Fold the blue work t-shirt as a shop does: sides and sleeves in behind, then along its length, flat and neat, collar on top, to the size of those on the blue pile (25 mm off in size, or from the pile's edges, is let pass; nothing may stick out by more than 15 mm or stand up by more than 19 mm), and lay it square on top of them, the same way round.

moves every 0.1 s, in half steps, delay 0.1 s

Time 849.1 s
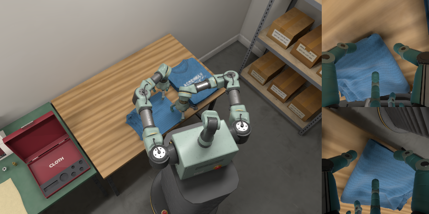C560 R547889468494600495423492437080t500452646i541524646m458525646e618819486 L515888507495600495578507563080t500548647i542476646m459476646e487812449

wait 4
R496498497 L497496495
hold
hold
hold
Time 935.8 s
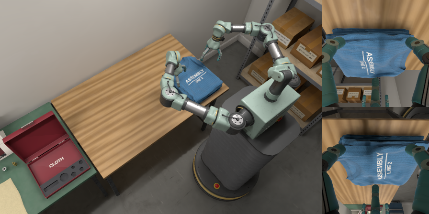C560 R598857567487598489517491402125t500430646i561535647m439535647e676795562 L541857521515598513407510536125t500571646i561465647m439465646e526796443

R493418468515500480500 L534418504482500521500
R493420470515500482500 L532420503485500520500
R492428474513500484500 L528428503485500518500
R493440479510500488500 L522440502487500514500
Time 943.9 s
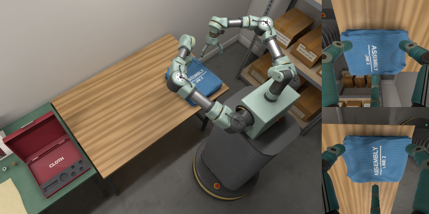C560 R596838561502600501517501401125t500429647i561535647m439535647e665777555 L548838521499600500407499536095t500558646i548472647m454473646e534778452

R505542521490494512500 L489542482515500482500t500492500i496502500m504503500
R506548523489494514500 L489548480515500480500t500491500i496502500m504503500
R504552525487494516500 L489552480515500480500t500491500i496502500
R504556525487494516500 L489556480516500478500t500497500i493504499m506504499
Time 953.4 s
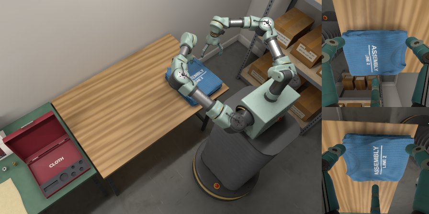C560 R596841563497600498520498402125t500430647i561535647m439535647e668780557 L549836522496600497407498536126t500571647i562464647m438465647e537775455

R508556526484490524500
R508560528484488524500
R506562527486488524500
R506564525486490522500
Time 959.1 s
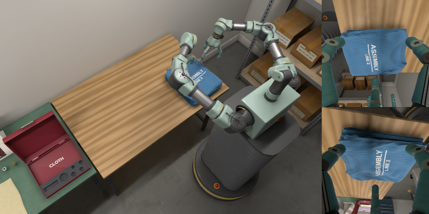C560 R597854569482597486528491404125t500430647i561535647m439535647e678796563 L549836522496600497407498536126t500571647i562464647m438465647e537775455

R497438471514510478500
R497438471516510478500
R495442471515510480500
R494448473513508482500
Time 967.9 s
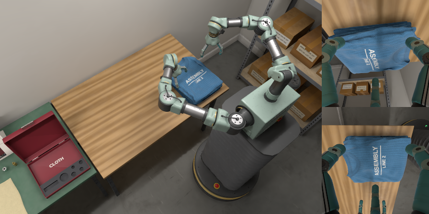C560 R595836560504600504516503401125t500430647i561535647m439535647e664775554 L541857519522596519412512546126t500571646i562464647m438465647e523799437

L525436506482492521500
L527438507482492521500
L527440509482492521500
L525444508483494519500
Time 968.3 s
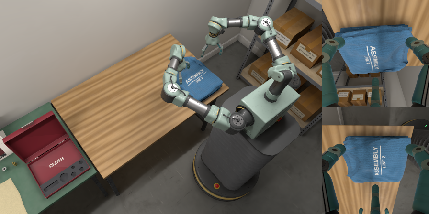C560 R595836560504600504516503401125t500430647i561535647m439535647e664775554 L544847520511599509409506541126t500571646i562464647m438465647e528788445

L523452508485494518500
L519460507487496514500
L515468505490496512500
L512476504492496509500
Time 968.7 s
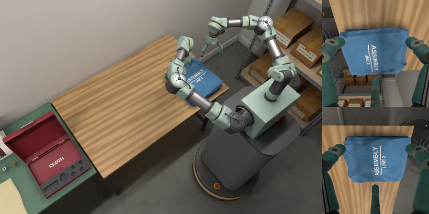C560 R595836560504600504516503401125t500430647i561535647m439535647e664775554 L548839522500600500407500537126t500571646i562464647m438465647e534779452

L510484502
hold
L502494498500500502500
hold
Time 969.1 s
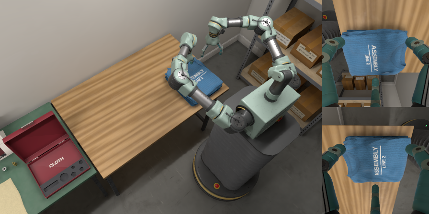C560 R595836560504600504516503401125t500430647i561535647m439535647e664775554 L549836522496600497406498535126t500571646i562464647m438465647e537776455

hold
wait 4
L501498496
hold
hold
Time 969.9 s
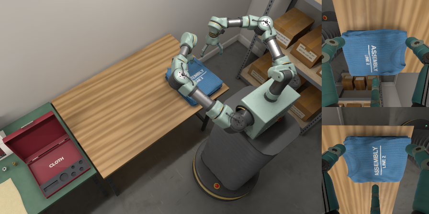C560 R595836560504600504516503401125t500430647i561535647m439535647e664775554 L549836522496600497407497536126t500571646i562464647m438465647e537776455

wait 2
L500500498500500498500t500491500i493504500m507504500
L498502498502500498500t500488500i490506500m510506500
L494506497503500496500i490506500m510506500
L493510495505500495500t500494500i490506500m510506500
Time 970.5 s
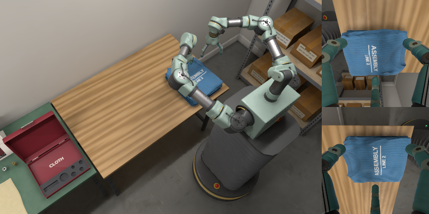C560 R595836560504600504516503401125t500430647i561535647m439535647e664775554 L549836522496600497407498536117t500566647i558466647m442467647e537776454

L489516494508500491500t500496500i490506500m510506500
L485522495510500488500t500496500i490506500m510506500
L479528494513500486500t500494500i490506500m510506500
L477532494513500484500t500492500i490506500m510506500
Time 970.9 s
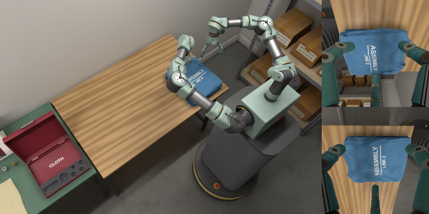C560 R595836560504600504516503401125t500430647i561535647m439535647e664775554 L547839522501600501406500535089t500556646i544475647m456475647e534779452

L475538494515500482500t500491500i490506500m511506500
L475542494515500480500t500490500i491505500m509505500
L472546495518500479500t500488500i496502500m505502500
L472550495518500479500t500488500i497502500m503502500
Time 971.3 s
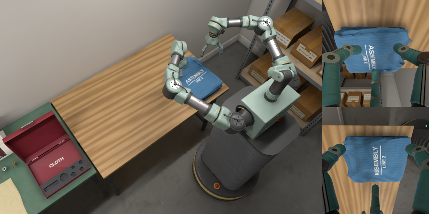C560 R595836560504600504516503401125t500430647i561535647m439535647e664775554 L543845521510599509407507536064t500546646i533481647m468482647e529787446

L474550496518500479500t500497500i494503499m506503499
L476552498518500479500t500490497i482510494m517510494
L478552498518500479500t500497499i497502499m503502499
L480552501517500481500t500488498i491505497m509505497
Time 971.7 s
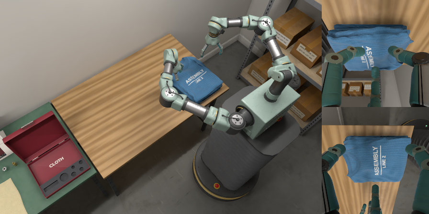C560 R595836560504600504516503401125t500430647i561535647m439535647e664775554 L539853521523596518408515537045t500535646i524486645m476486645e524797440

L482552501515500480500t500502502i509495503m491495503
L484552501515500482500
L485554504515498482500
L487554504515498484500
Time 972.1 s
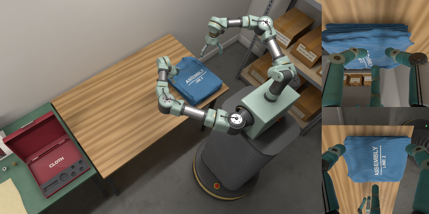C560 R595836560504600504516503401125t500430647i561535647m439535647e664775554 L535862522533590527410522539044t500532646i525485646m475486646e522807436

L491554507515500484500
L493552507513500484500
L495552507513500484500
L497550508513500486500
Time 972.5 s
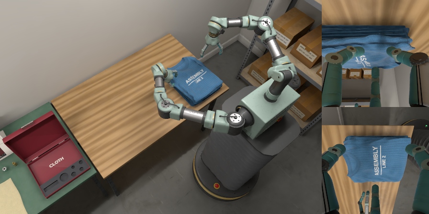C560 R595836560504600504516503401125t500430647i561535647m439535647e664775554 L533872523542584534413527541050t500534647i528484647m471484647e522816434

L499548508510500488500
L501544506510500489500
L503536507508500491500
L503532505507500493500
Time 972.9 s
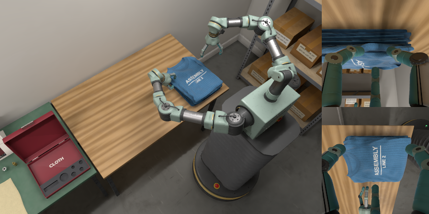C560 R595836560504600504516503401125t500430647i561535647m439535647e664775554 L532880525548578539415531542050t500534647i529483647m471484647e524824434

L503524505505500495500
L503520505505500495500
L504512503
L504508501
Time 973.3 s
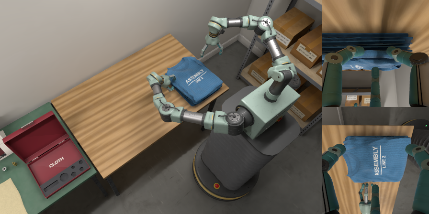C560 R595836560504600504516503401125t500430647i561535647m439535647e664775554 L532885526551575542416533544050t500534647i529483647m471484647e525828435

L504502501
L506498501
L510496504
L512496504
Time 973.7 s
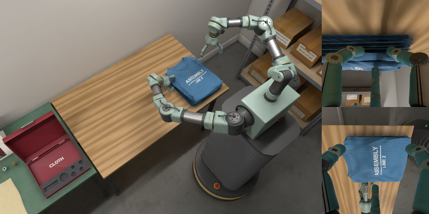C560 R595836560504600504516503401125t500430647i561535647m439535647e664775554 L533886526552574542417533544050t500534647i529483647m471484647e526829436

L515496507
L515496509
L516494511
L516494511
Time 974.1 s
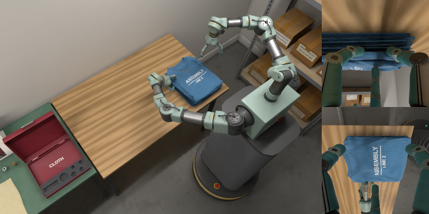C560 R595836560504600504516503401125t500430647i561535647m439535647e664775554 L534886528552574542417533544050t500534647i529483647m471484647e526829436

L517492509
L517492509
L517492509
L517492509
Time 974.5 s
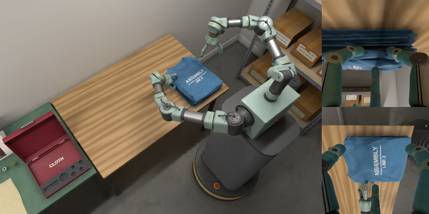C560 R595836560504600504516503401125t500430647i561535647m439535647e664775554 L536886529552574542417533544050t500534647i529484647m471484647e526829438

L517492509
L515494507
L511496506
L508496503
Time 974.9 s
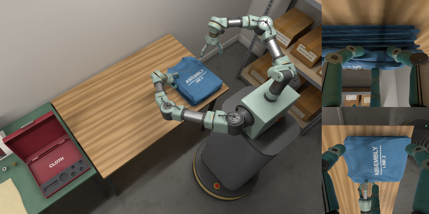C560 R595836560504600504516503401125t500430647i561535647m439535647e664775554 L539885531552574542417533544050t500534647i529484647m471484647e527829439

hold
L506498501
Li500499500
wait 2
L503498496t500508499i507495500m493496500
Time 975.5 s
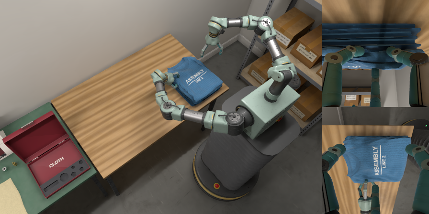C560 R595836560504600504516503401125t500430647i561535647m439535647e664775554 L539885532552574542416533544050t500533647i529484646m471484647e527829439

L501498494t500519499i517489500m486492500
L493496491t500530498i527484499m480488500
L488496486t500527500i536480497m477487500
L483494483t500518500i531482495m479488499
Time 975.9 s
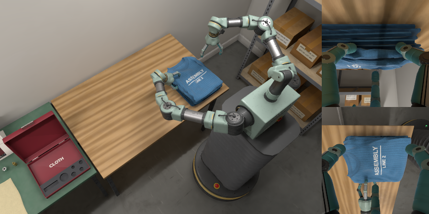C560 R595836560504600504516503401125t500430647i561535647m439535647e664775554 L539885531552574542417533544093t500557646i548472647m456474647e527829439

L481488481t500510501i511494499m486492499
L481480479498500502500i498501502
L485470479497500506500i494504503
L489458478492500511500t500499500i496503502
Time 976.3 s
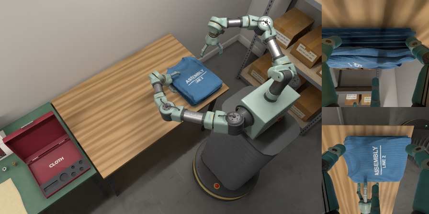C560 R595836560504600504516503401125t500430647i561535647m439535647e664775554 L535883528552575542416533544129t500572647i565462645m439465646e526828437

L494446477489500514500t500499500i498502501
L501436480485500518500
L505434481485500520500
L511436486485500520500
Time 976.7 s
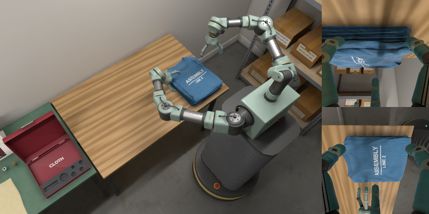C560 R595836560504600504516503401125t500430647i561535647m439535647e664775554 L533875525545581537414529542126t500571647i562464647m438465646e523821434

L512440488485500520500
L514442490485500518500e501440516
L515442492485500518500
L517442493485500518500
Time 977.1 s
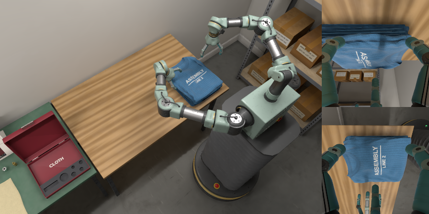C560 R595836560504600504516503401125t500430647i561535647m439535647e664775554 L535866522536588530411523539126t500571647i562465647m438465646e522811434

L519442493485500520500
L521442493485500520500
L523442494482500521500
L525442496482500521500
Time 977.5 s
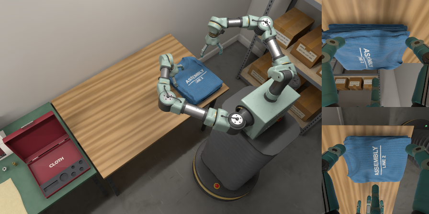C560 R595836560504600504516503401125t500430647i561535647m439535647e664775554 L537857521526594522409517537126t500571647i562465647m438465646e523801437

L527442496482500521500
L529444499482500521500
L531444499482500521500
L534446502482500521500
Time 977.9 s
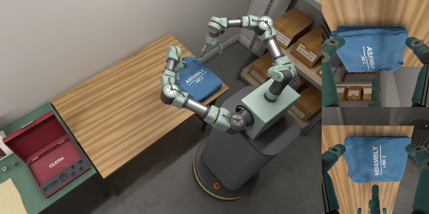C560 R595836560504600504516503401125t500430647i561535647m439535647e664775554 L541848521514598512407509536126t500571647i562465647m438465646e526791442

L534448504484500522500
L532454503485500520500
L530460505487500516500
L526466504487500514500
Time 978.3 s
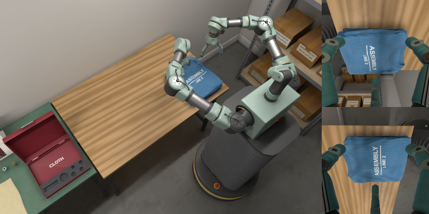C560 R595836560504600504516503401125t500430647i561535647m439535647e664775554 L545840521503600503406502535126t500571647i562465647m438464646e532781449

L522474504490500511500
L516480501492500509500
L510486500
hold
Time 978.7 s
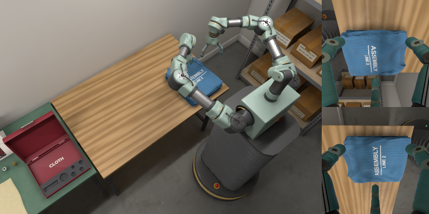C560 R595836560504600504516503401125t500430647i561535647m439535647e664775554 L548836522497600497406498535126t500571647i562465647m438465646e536776454

hold
hold
L505500497t500497500i497502500m504502500
Lt500489500i490506500m511506500
L509502493m511506500
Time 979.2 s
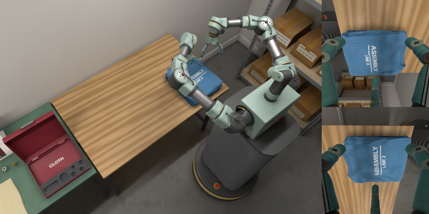C560 R595836560504600504516503401125t500430647i561535647m439535647e664775554 L549836522496600497406497535122t500569647i560466647m440466646e537775455

L512504492t500492500i490505500m511506500
L516508489t500495500i490505500m511507500
L518510487t500496500i490506500m511506500
L523514484t500494500i490506500m511506500
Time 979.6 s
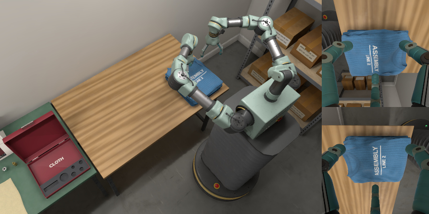C560 R595836560504600504516503401125t500430647i561535647m439535647e664775554 L551837521496600497406497535094t500558647i547473647m455474646e537776454

L525516482502500498500t500492500i490506500m511506500
L530520481t500491500i490506500m510506500
L532524479t500492500i489506500m510506500
L534528477500500498500t500489500i489506500m510506500
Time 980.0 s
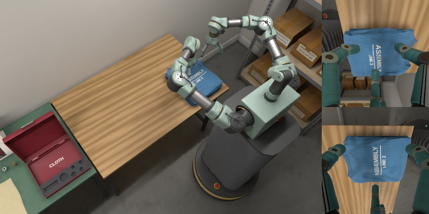C560 R595836560504600504516503401125t500430647i561535647m439535647e664775554 L555840519497600498406498535069t500549647i535480647m467481646e535777453

L535532475500500498500t500488500i489506500m510506500
L534532477t500488500i490506500m509505500
L532534477502500498500t500488500i495503500m504502500
L530534479t500488500i496503500m503502500
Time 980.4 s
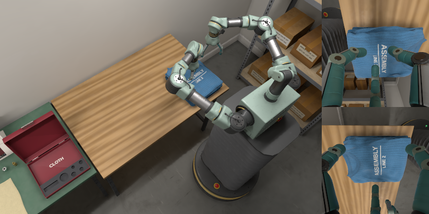C560 R595836560504600504516503401125t500430647i561535647m439535647e664775554 L560846515497600498406498535041t500535647i523487647m478487647e533781452

L528536478502500498500t500497499i494504498m505503499
L528538480t500489496i483510492m516510493
L525538482500500498500t500497499i496502499m503502499
L523538484t500489497i491505495m509505495
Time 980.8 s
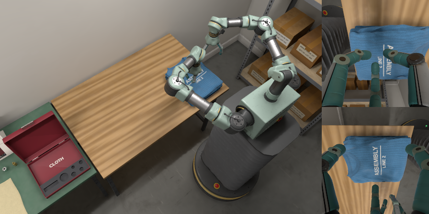C560 R595836560504600504516503401125t500430647i561535647m439535647e664775554 L564852512498600499406498535018t500523645i512493643m488493643e532785451

L521538483500500498500t500501502i509495504m491495504
L519540485
L519540485
L516542487
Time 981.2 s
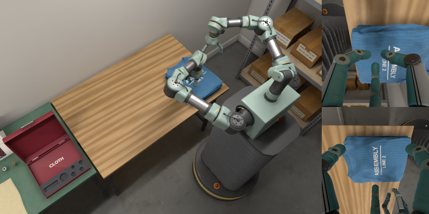C560 R595836560504600504516503401125t500430647i561535647m439535647e664775554 L568859510499600499406499535026t500522646i518490646m482490646e531790451

L516544487500500498500m499499500
L514544488
L512542490
L510538489
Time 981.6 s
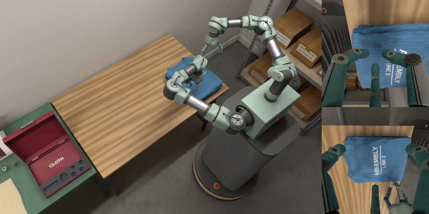C560 R595836560504600504516503401125t500430647i561535647m439535647e664775554 L570867508500600499406500535029t500523646i520489647m480489647e530795452

L510536491502500500500
L507530493
L507526495
L505520497
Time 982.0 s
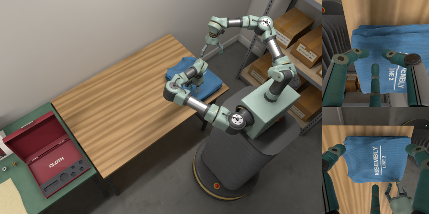C560 R595836560504600504516503401125t500430647i561535647m439535647e664775554 L571873507500600500406500535029t500523646i520489647m480488647e530799452

L505516497
L503512496
L503508496
L501504496
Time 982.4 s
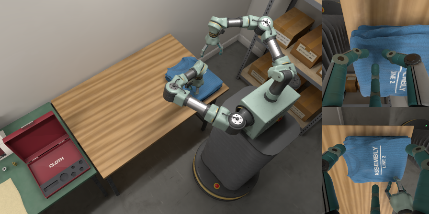C560 R595836560504600504516503401125t500430647i561535647m439535647e664775554 L572876507500600500406500535029t500523646i520489647m480488647e530802452

L500504498
L500508498
L498512498
L499514496
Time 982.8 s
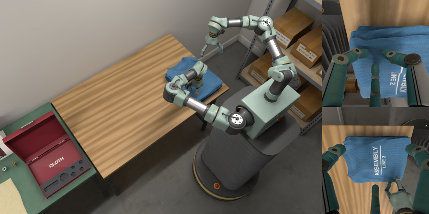C560 R595836560504600504516503401125t500430647i561535647m439535647e664775554 L572877506500600500406500535029t500523646i520489647m480488647e530803452

L497516493
L497518493
L495518493
L495518493
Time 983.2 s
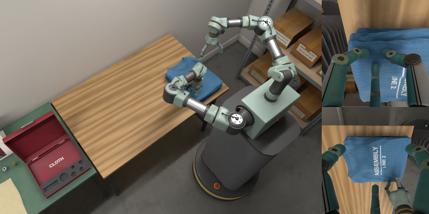C560 R595836560504600504516503401125t500430647i561535647m439535647e664775554 L571880506500600500406500535029t500523646i520489647m480488647e529804452

L493518493
L495516493
L497516493
L499512496
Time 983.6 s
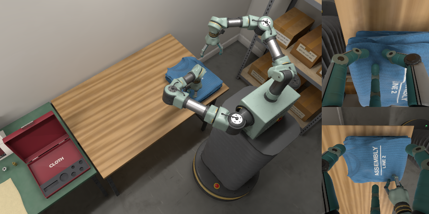C560 R595836560504600504516503401125t500430647i561535647m439535647e664775554 L570884505500600500406500535029t500523646i520489647m480488647e529807451

L499508496
L500504498
hold
hold
hold
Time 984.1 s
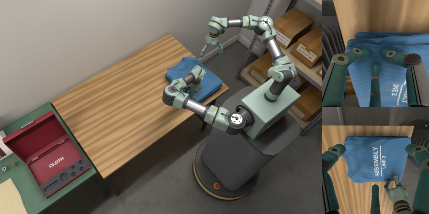C560 R595836560504600504516503401125t500430647i561535647m439535647e664775554 L569885505500600500406500535029t500523646i519489646m480488646e529808451

L500498498t500506500i505497500m496498500
L500496498t500516500i514492500m487493500
L500490498t500527500i524486500m477487500
L502482498t500535498i533481498m469482498
L502474498t500539496i538479495m464479495
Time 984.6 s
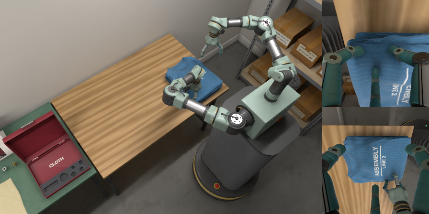C560 R595836560504600504516503401125t500430647i561535647m439535647e664775554 L569884505500600500406500535065t500543646i534480646m466480647e529808450

L502468498t500530497i531483496m462478492
L502462498t500512500i513493500m484491499
L502456498t500499503i500500503m500500503
L500450498t500495503i494503503m508505505
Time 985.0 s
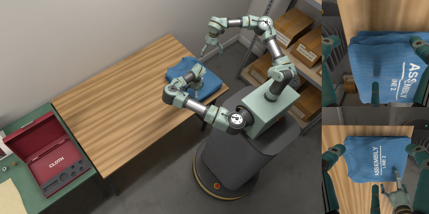C560 R595836560504600504516503401125t500430647i561535647m439535647e664775554 L569880505500600500406500535139t500576644i567462644m430460642e528805450

L500448500m506504503
L495444503m503502501
L493444507t500499500
L488444510
